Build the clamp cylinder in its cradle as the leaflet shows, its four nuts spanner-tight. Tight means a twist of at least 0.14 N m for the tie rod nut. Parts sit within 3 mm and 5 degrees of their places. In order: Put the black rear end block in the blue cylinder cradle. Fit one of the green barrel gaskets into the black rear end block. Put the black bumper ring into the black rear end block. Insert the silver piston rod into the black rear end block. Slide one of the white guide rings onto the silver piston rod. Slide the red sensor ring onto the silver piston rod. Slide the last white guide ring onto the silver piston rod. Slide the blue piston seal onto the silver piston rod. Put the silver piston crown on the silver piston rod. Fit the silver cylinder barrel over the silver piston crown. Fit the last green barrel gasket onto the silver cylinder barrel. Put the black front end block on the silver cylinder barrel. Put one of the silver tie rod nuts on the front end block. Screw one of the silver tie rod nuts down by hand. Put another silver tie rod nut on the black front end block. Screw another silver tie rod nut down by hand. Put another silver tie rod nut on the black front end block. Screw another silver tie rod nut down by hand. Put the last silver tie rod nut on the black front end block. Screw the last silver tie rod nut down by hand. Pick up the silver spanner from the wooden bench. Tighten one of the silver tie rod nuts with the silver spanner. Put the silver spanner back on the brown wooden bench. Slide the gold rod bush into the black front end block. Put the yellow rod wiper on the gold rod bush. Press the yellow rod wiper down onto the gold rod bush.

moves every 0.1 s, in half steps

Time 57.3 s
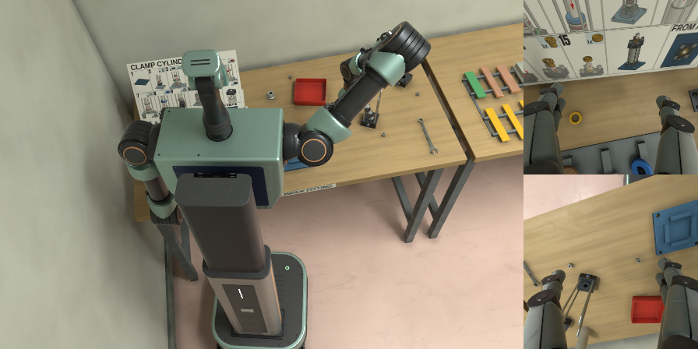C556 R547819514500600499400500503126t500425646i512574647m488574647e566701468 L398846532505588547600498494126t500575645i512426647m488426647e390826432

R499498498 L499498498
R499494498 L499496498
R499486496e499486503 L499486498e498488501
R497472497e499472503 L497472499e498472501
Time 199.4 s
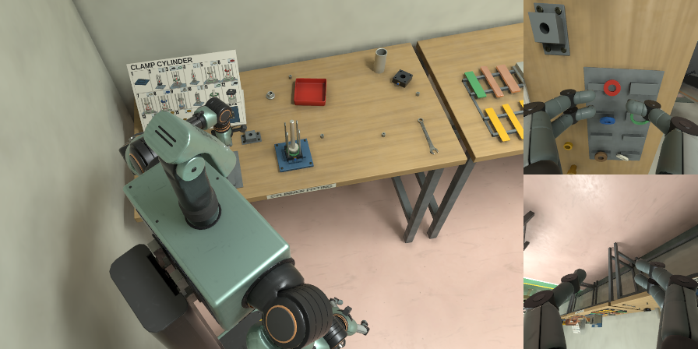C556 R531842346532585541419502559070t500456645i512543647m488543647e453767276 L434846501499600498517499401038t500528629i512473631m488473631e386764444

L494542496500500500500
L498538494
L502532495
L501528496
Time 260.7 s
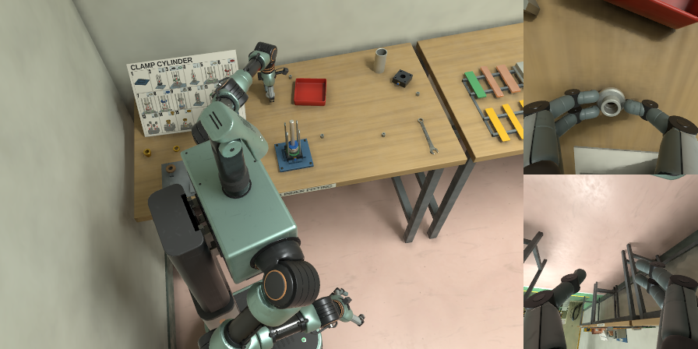C556 R536879364542585531437502578070t500456645i512543647m488543647e443804316 L473861585499600498516499401030t500525630i512478631m488478631e445783514

R499452496e500456500 L499450496e498456501
R499444496e497454499 L499440496e492454501
R499448498e498456501 L499444496e496456501
R499452498e499456503 L499448496e498456501
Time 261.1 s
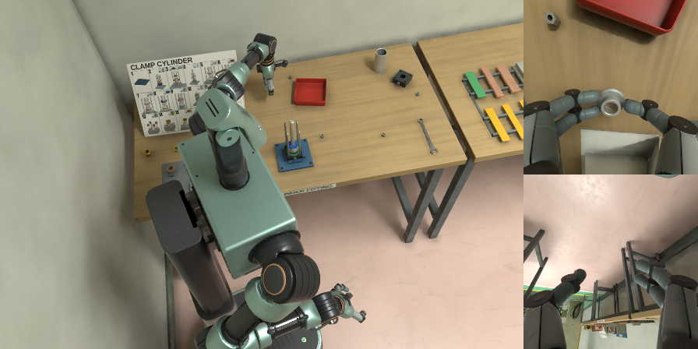C556 R536868364542585531437502578070t500456645i512543647m488543647e443794316 L473851585499600499516499401030t500525630i512478631m488478631e443774515

R499454498e501456502 L501452497e503456501
R499456498e500458500 L499454498e503456501
R499460498e501458502 L499458496e504458501
R499456498e501456502 L499454496e502456499
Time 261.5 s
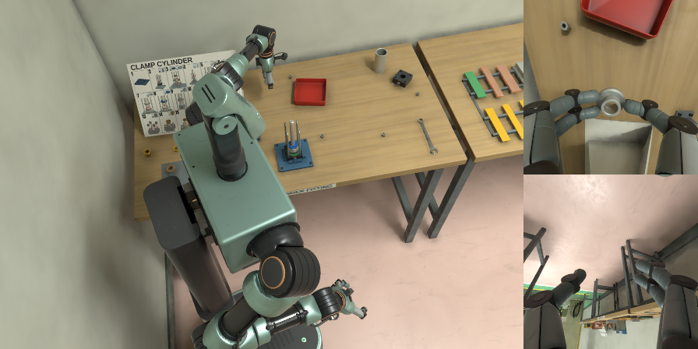C556 R536859364542585531437502578070t500456645i512543647m488543647e443785316 L473841585499600499516499401030t500525630i512478631m488478631e443765515

R499456498e500456500 L499454496e502456499
R499456496e500456500 L499452498e503456501
R499458496e500458500 L499454498e503456501
R499458498e501458502 L499454496e502458499
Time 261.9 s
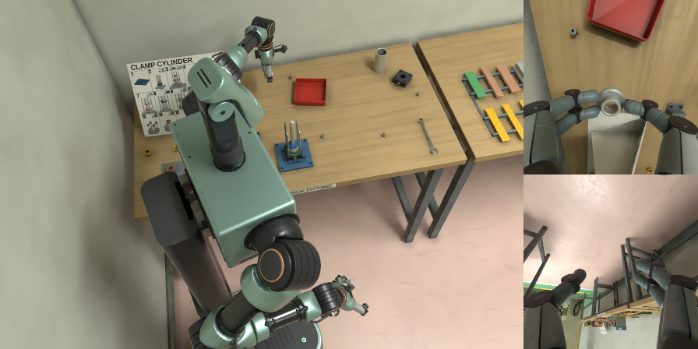C556 R536850364542585531437502578070t500456645i512543647m488543647e443776316 L473832585499600499516499401030t500525630i512478631m488478631e444756515

R499456498e501456502 L499454496e502456499
R499462498e501458502 L499460496e506456500
R499472498e503464501 L499470496e513462500
R499486498 L499482496
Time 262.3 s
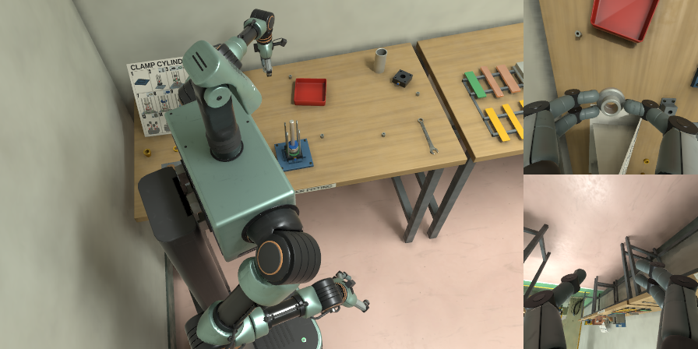C556 R536842364542585531437502578070t500456645i512543647m488543647e443767316 L473825585499600498516499401030t500525630i512478631m488478631e444747514

hold
hold
R499496496
L499496498
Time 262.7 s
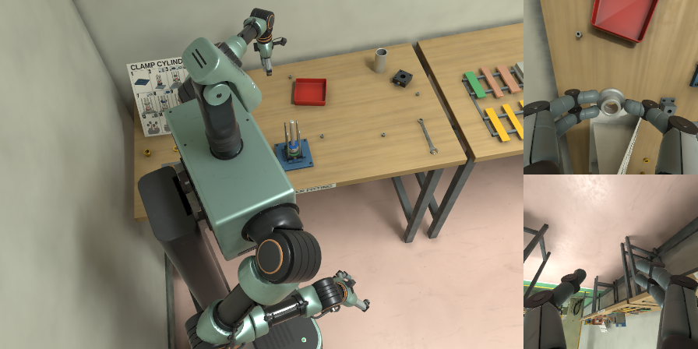C556 R536842364542585531437502578070t500456645i512543647m488543647e443767316 L473824585499600499516499401030t500525630i512478631m488478631e444746514

hold
L502494493
L504492486
L505488477
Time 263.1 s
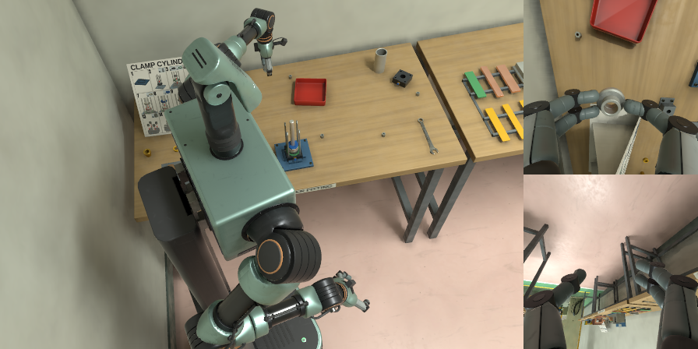C556 R536842364542585531437502578070t500456645i512543647m488543647e443767316 L473824585499600499516499401030t500525630i512478631m488478631e443747514

R499498498 L507484470
L511480460
L516476450
L518472443
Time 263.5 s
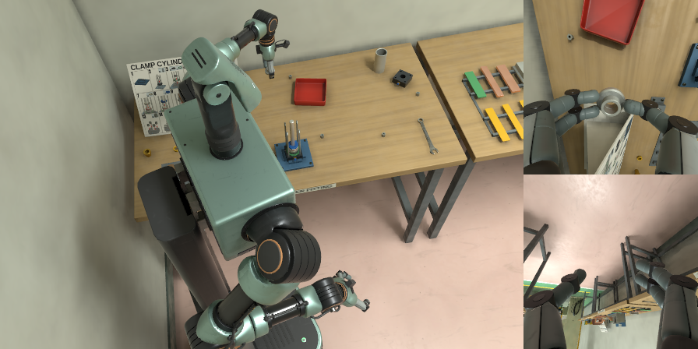C556 R536842364542585531437502578070t500456645i512543647m488543647e443767316 L476820577499600499516499401030t500525630i512478631m488478631e432748512

L521470438
L524470435498500501500
L524472435
L523472433
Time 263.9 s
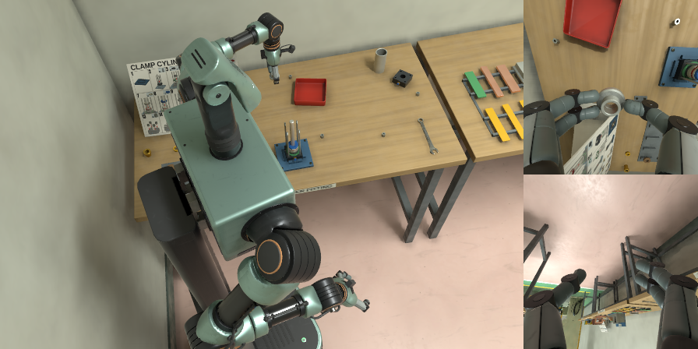C556 R536842364542585531437502578070t500456645i512543647m488543647e443767316 L481815564499600499516499401030t500525630i512478631m488478631e423745512

L521470431
L520470430
L520472430
L521476427
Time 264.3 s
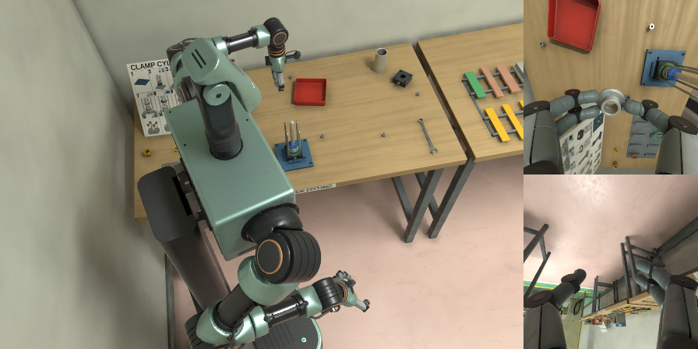C556 R536842364542585531437502578070t500456645i512543647m488543647e443767316 L485810551499600499516499401030t500525630i512478631m488478631e416740513

L520478425
L519480426
L517482426
L515488427
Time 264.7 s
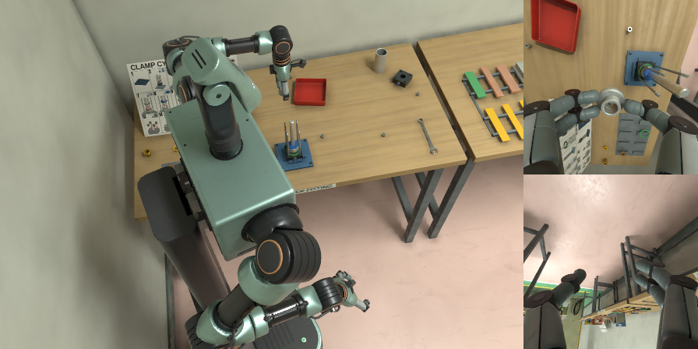C556 R536842364542585531437502578070t500456645i512543647m488543647e443767316 L489806534499600499516499401030t500525630i512478631m488478631e414737513

L517492426
L514496431
L514496438
L513498440
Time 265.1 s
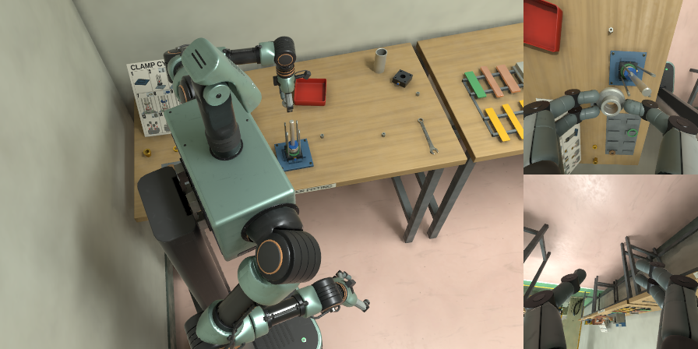C556 R536842364542585531437502578070t500456645i512543647m488543647e443767316 L492805520499600499516499401030t500525630i512478631m488478631e414744510

L511498445
L507500449
L506500456
L505506466
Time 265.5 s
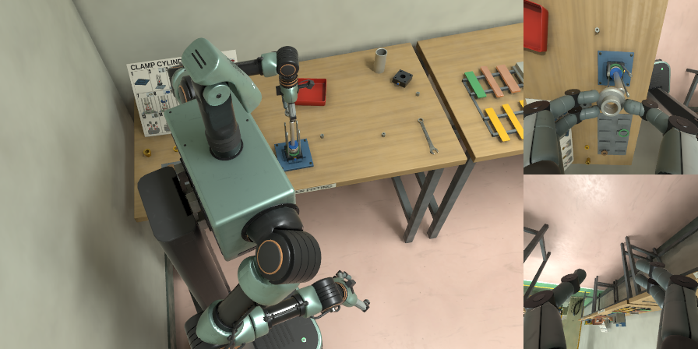C556 R536842364542585531437502578070t500456645i512543647m488543647e443767316 L494805510499600498516499401030t500525630i512478631m488478631e416753504

L505514477
L502518487
L500514494
L499508496
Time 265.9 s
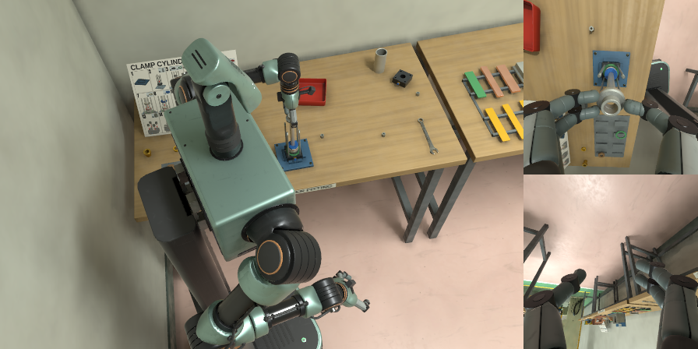C556 R536842364542585531437502578070t500456645i512543647m488543647e443767316 L494809507499600498516499401030t500525630i512478631m488478631e417759499

hold
hold
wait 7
L500500500
hold
